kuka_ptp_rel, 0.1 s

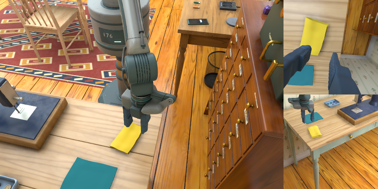R joints -24 63 62 -2 49 38, 705 301 882, 10 2 -99, 22 97 5, 45. Torso joints 236. Camera 1057 395 1476, -63 -17 -76, -23 97 -2

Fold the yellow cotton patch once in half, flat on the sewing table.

PTP_REL {A1 0.02, A2 -0.11, A3 -0.01, A4 0.01, A5 0.12, A6 -0.02}
